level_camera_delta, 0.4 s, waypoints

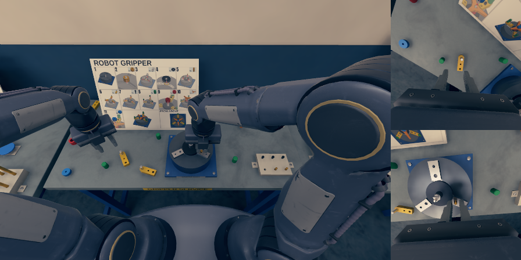R 24 551 308, 0 100 0, 100 0 0, 16. L -307 525 305, 0 100 0, 86 -1 51, 38. Base. Head 0 54. Camera 646, 0 81 58, 100 0 0

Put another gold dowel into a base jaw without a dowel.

R566483491501500500506 L500500500500500500500 B500500500
